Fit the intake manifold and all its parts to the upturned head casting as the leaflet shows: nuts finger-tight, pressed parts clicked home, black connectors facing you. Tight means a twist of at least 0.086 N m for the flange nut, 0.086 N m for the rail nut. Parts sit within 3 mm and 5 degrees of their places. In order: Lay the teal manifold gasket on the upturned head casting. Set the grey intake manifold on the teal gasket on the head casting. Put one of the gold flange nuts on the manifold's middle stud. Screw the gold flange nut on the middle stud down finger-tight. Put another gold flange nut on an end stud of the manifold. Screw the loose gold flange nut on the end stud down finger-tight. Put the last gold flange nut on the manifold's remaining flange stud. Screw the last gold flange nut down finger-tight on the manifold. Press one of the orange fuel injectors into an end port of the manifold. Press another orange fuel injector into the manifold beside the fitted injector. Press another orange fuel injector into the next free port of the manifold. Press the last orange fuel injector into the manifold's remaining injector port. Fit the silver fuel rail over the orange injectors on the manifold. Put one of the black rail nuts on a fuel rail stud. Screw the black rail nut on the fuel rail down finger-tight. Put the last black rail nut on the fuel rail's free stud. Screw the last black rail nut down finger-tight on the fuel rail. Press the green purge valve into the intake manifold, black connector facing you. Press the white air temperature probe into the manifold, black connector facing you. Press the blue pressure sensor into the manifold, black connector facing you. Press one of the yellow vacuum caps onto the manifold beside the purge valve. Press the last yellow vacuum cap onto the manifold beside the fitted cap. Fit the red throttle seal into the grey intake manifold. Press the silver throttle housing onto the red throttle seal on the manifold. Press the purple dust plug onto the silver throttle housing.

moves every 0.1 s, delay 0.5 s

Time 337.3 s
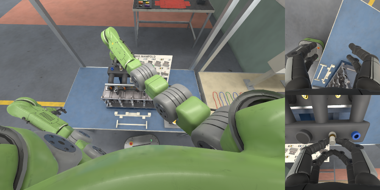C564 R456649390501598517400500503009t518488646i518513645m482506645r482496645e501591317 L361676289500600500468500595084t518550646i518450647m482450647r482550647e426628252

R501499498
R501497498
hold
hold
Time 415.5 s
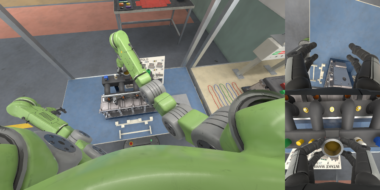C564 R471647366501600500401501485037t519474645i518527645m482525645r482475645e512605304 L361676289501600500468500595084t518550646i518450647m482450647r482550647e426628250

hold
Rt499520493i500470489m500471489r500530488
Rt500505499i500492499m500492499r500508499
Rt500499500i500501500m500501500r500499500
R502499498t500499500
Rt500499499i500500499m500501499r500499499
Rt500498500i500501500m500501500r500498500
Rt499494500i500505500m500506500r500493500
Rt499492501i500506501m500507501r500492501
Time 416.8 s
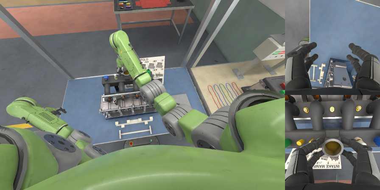C564 R471647367501600501401501485045t520471645i518531646m482530646r482471646e512605304 L361676289501600500468500595084t518550646i518450647m482450647r482550647e426628250

R501487500
R501480500
R501476499e499480502 Le499501501
R501480498
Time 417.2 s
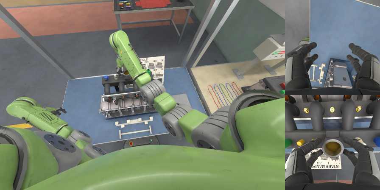C564 R471647367501600501401501485056t519464646i518536646m482536646r482464647e512605304 L361676289500600500468500595084t518550646i518450647m482450647r482550647e426628251

R502487498
hold
R502497500
hold
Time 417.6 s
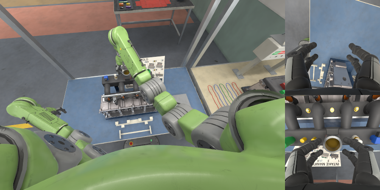C564 R470641367501600501401501485055t519464646i518535646m482536647r482464646e511602305 L361676289501600500468500595084t518550646i518450647m482450647r482550647e426628251

R501499499
hold
hold
R502499498
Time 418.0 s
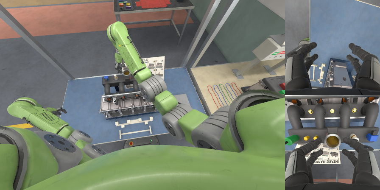C564 R471637367501600501401501485055t519464646i518535646m482535647r482464646e511598305 L361676289500600500468500595084t518550646i518450647m482450647r482550647e426629251

R502499497
R502499498
hold
hold
hold
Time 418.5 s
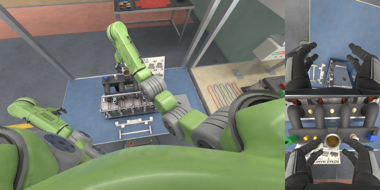C564 R470637367501600501401501485055t519464646i518535646m482535647r482464646e511598305 L361676289500600500468500595084t518550646i518450647m482450647r482550647e426629251

B494498500
B482492500
B467486500
B457482499
B455482499
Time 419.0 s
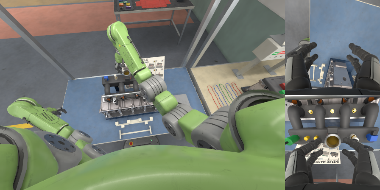C564 R471637366501600501401501485055t519464646i518535646m482535647r482464646e511598305 L361677289500600500468500595084t518550646i518450647m482450647r482550647e426629251

B461484499
B475490500
hold
hold
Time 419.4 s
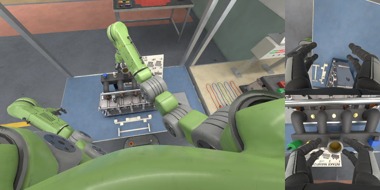C564 R472638364501600500401501485055t519464646i518535646m482535647r482464646e513598303 L362677287501600499468501595084t518550646i518450647m482450647r482550647e428628249

hold
hold
hold
hold
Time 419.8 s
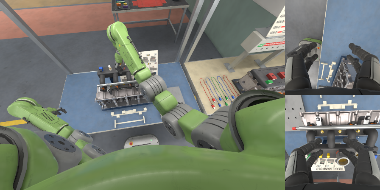C563 R469635368500600502401501485055t519464646i518535646m482535647r482464646e508598310 L359675291500600501467499595084t518550646i518450647m482450647r482550647e423629256

hold
hold
hold
hold
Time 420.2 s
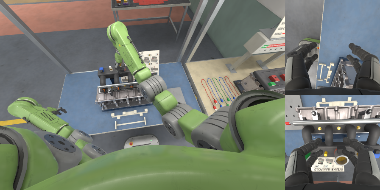C564 R471638366502600500401501485055t519464646i518535646m482535647r482464646e513598302 L362677288501600499468501595084t518550646i518450647m482450647r482550647e428628248

R507503499
R518503492501500500500
R532508485502500501500
R543512482502500501500t500503500i500497500m500497500r500503500
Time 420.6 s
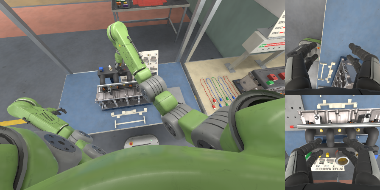C564 R470636367501600501401501485055t519464646i518535646m482535647r482464646e510598306 L360676290500600501468500595084t518550646i518450647m482450647r482550647e425629252

R552517481502500500500t500508500i500492500m500492500r500508500
R556520481502500500500t500511500i500489500m500489500r500512500
R558521480t500504499i500493499m500493499r500507499
R558522480501500499500t500515495i500478493m500478493r500522493
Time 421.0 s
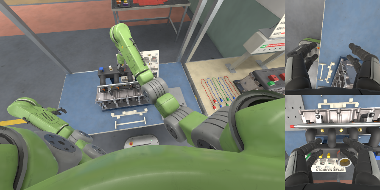C564 R475638364501600501401501485055t519464646i518535647m482535647r482464646e514600302 L361677289501600500468500595084t518550646i518450647m482450647r482550647e427629250

R557525480502500499500t500503500i500497500m500497500r500503500
R555529480502500500500t500509498i500488497m500488497r500512497
R551535481t500495502i500508503m500508503r500493503
R548540482501500500500t500496502m500506502
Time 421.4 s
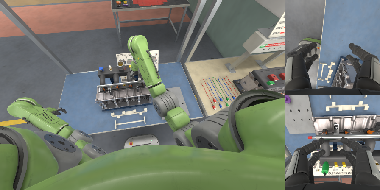C564 R496645358499600505401500485038t519473646i518527647m482527647r482473646e526611292 L361676289501600500468500595084t518550646i518450647m482450647r482550647e426629251

R545544484502500499500r500492503
R544545484
R543545484501500500500
R543545484502500500500
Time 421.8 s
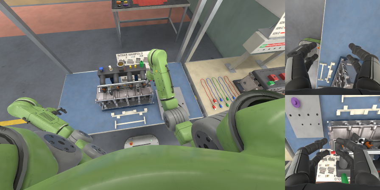C564 R519656350498600508401500485018t519482644i518515644m482516644r482484644e539621277 L361677289501600500468500595084t518550646i518450647m482450647r482550647e426629251

R543546483
R543545484503501500500
R544546484
R544546484502500499500
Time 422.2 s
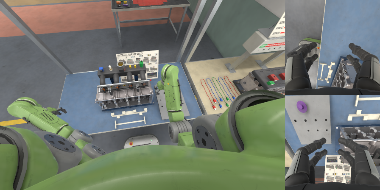C564 R537675343499599510401500485031t519476647i518523646m482523646r482477647e545632264 L360676289501600500468500595084t518550646i518450647m482450647r482550647e426629251

R544546484502500499500
R542544485503500500500
R539540486
R534535487502500499500
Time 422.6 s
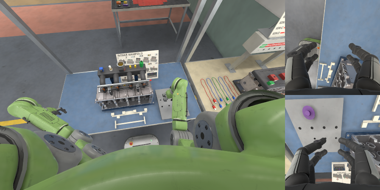C564 R555694337497599513401499486031t519476647i518523646m482523646r482477647e547637254 L360676289501600500468500595084t518550646i518450647m482450647r482550647e426629251

R525525490
R516515494
R508507497
R503502499
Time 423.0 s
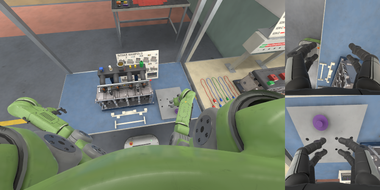C564 R573713331497599515401499485031t519476647i518523646m482523646r482477647e546640251 L360676289500600500468500595084t518550646i518450647m482450647r482550647e426629251

hold
hold
hold
R501500499
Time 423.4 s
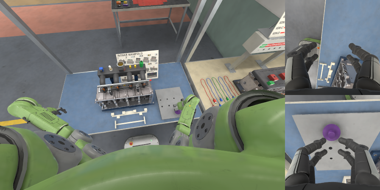C564 R582723328497599516401500485031t519476647i518523646m482523646r482477647e547642253 L360676289500600500468500595084t518550646i518450647m482450647r482550647e425629251

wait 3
R500502499
R500504498501500500500
R500509497
R500512497
R500511498
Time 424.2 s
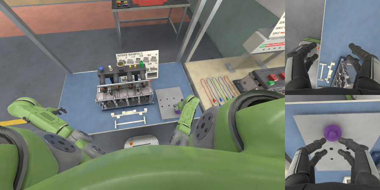C564 R582723328498599516401500485031t519476647i518523646m482523646r482477647e547642253 L360676289500600500468500595084t518550646i518450647m482450647r482550647e425629251

R501508499
hold
hold
R500501499t500503500i500498500m500498500r500503500
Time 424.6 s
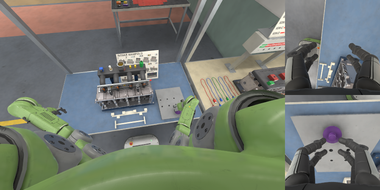C564 R582726327498599517401500485031t519476647i518523646m482523646r482477647e547642253 L360676289500600500468500595084t518550646i518450647m482450647r482550647e426629251

Rt500505500i500496500m500496500r500505500
Rm500496500r500505500
Rt500505500i500496500m500496500r500505500 L501499499
Rt500505500i500496500m500496500r500505500
Rt500505500i500496500m500496500r500506500
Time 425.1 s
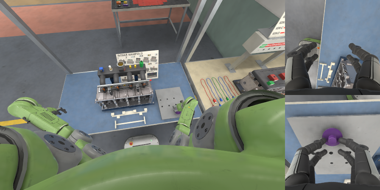C564 R582729327498598517401500485031t519477647i518524646m482523646r482477647e547642253 L360677289500600500468500595084t518550646i518450647m482450647r482550647e426629251

Rt500505500i500496500m500496500r500506500
Rt500500499i500501500m500496500r500506500
Rt500500499m500496500r500506500
Rm500496500r500506500
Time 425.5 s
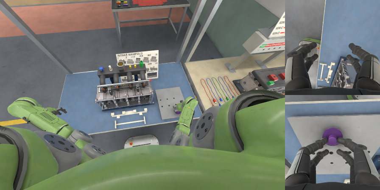C564 R582728327498598517401501485022t519481647i518520646m482518646r482482647e547642253 L360676289500600500468500595084t518550646i518450647m482450647r482550647e426629251

Rm500495500r500506499
Rm500495500
Rm500495500r500502500
Rm500495500
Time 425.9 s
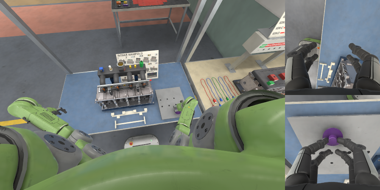C564 R582728327498598517401501485020t519483647i518519646m482514646r482489647e547642253 L361676289500600500468500595084t518550646i518450647m482450647r482550647e426629251

Rt500505498i500493498m500492496r500508496
Rt500515494i500478492m500479488r500523487
Rt500525488i500466482m500467477r500535476
Rt500526486i500464479m500465475r500536473
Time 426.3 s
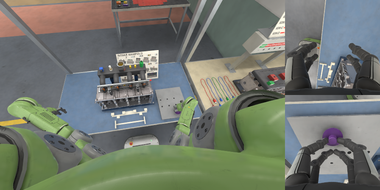C564 R582729327498598517401500485020t519483646i518519646m482509647r482495647e547642253 L360676289500600500468500595084t518550646i518450647m482450647r482550647e426629251

Rt500526486r500536473
Ri500464479
hold
hold
R500494499t500520491i500472486m500472483r500528482
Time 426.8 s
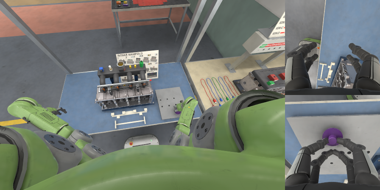C564 R582729327498598517401500485016t519485646i518517645m482506646r482496646e547642253 L360676289500600500468500595084t518550646i518450647m482450647r482550647e426629251

R499487500t500513495i500481492m500481490r500520489
R494476503t500511496i500483494m500483492r500518491
R488467506
R478458511t500514494i500481492m500481490r500520489
R469454516t500517493i500477490m500477487r500524486
R463452519t500519491i500474487m500474484r500527483
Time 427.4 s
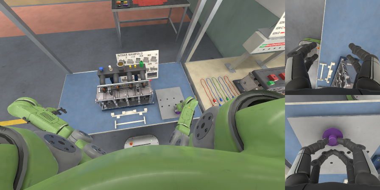C564 R582727327498598517401500485016t519485646i518517645m482506646r482496646e547642253 L360676289500600500468500595084t518550646i518450647m482450647r482550647e426629251

R461451521t500522489i500470485m500470481r500530480
R460451522t500524488i500467482m500467478r500533477
R460451521t500526486i500464479m500465475r500536473
R459451521
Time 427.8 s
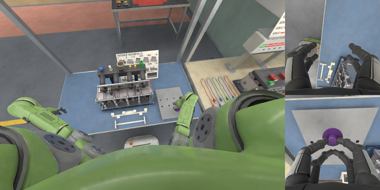C564 R575713331498598517401501485016t519485646i518517646m482506646r482496646e546641250 L360676289500600500468500595084t518550646i518450647m482450647r482550647e426629251

R459451521
R460450521
R459450521
R459451521500500501500
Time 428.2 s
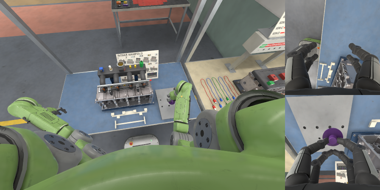C564 R559692339499598518401501485015t519486646i518517646m482506646r482497646e547638252 L361676289500600500468500595084t518550646i518450647m482450647r482550647e426629251

R459452522
R457456523
R454461524t500520490i500470485m500471482r500529481
R450470525t500516493i500475489m500476486r500525485
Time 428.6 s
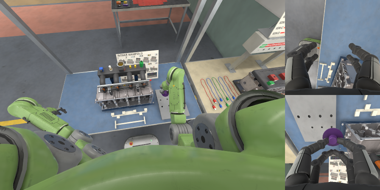C564 R542672348498598518401501486015t519486646i518517646m482506646r482497646e546634262 L361676289500600500468500595084t518550646i518450647m482450647r482550647e426629251

R447476527t500512495i500481492m500481490r500519489
R445481528t500515493i500477490m500478487r500523486
R443483529t500518491i500473487m500474484r500527483
R443484529t500521490i500470485m500471482r500530480
